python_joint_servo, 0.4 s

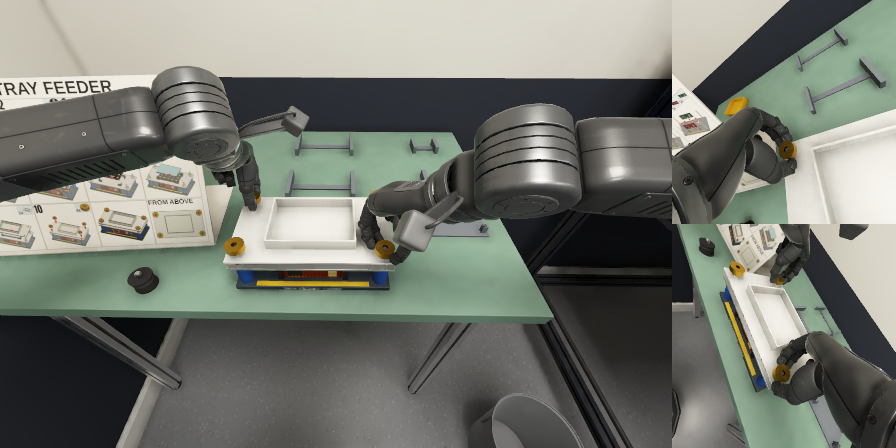R joints 127 44 -102 126 81 -58 49, 441 -69 99, 0 0 -100, 78 63 0, 26, tips 15 27 125, 24 68 125, 6 68 125, -10 40 66, -21 39 59. L joints 115 40 -92 108 65 -88 83, 558 159 99, 0 0 -100, -97 -25 0, 25, tips 15 -25 124, 24 -65 125, 6 -64 126, -10 -40 66, -22 -39 60. Torso joints 163. Base. Head 1 35. Camera 179 1 422, 69 1 -72, 1 -100 0
right.servo_j([2.218, 0.773, -1.779, 2.201, 1.421, -1.013, 0.862])
right.gripper.move(0.026)
right.move_thumb(0.015, 0.027, 0.125)
right.move_index(0.024, 0.068, 0.125)
right.move_middle(0.006, 0.068, 0.125)
right.move_ring(-0.010, 0.040, 0.066)
right.move_little(-0.021, 0.039, 0.059)
left.servo_j([2.009, 0.703, -1.609, 1.891, 1.141, -1.538, 1.442])
left.gripper.move(0.025)
left.move_thumb(0.015, -0.025, 0.124)
left.move_index(0.024, -0.065, 0.125)
left.move_middle(0.006, -0.064, 0.126)
left.move_ring(-0.010, -0.040, 0.066)
left.move_little(-0.022, -0.039, 0.060)
torso.move(0.163)
base.move(0.000, 0.000, 0.000)
head.move(0.013, 0.609)

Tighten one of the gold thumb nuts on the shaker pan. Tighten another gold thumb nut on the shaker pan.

right.servo_j([2.218, 0.773, -1.779, 2.199, 1.421, -1.012, 0.860])
right.gripper.move(0.006)
right.move_thumb(0.018, 0.059, 0.113)
right.move_index(0.022, 0.053, 0.121)
right.move_middle(0.006, 0.053, 0.119)
right.move_ring(-0.010, 0.040, 0.063)
right.move_little(-0.020, 0.039, 0.056)
left.servo_j([2.008, 0.703, -1.609, 1.892, 1.142, -1.538, 1.442])
left.gripper.move(0.006)
left.move_thumb(0.017, -0.050, 0.117)
left.move_index(0.022, -0.053, 0.122)
left.move_middle(0.005, -0.052, 0.120)
left.move_ring(-0.010, -0.040, 0.063)
left.move_little(-0.020, -0.039, 0.056)
